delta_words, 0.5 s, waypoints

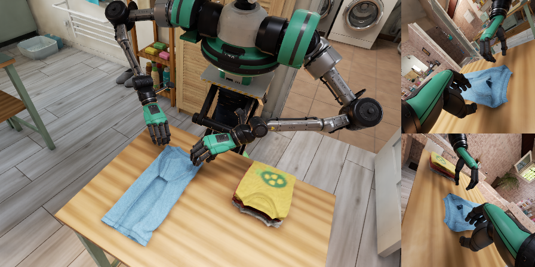R -101 688 668, 12 96 -23, 45 -26 -85, 39, tips 14 20 125, 21 74 126, 4 74 126, -13 74 122, -28 76 109. L 45 663 553, -37 92 -9, 91 38 18, 40, tips 15 -19 125, 21 -74 125, 4 -75 125, -13 -75 122, -27 -77 109. Base. Camera 745, 4 70 71, 100 -6 0

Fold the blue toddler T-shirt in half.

R right 0 open 1t500500500i500500500m500499500r500500500l500500500 L right 19 down 21 away 15 tipaway 2 cw 3 tipright 7 close 1t500500500i500500500m500501500l500501500 B500500500
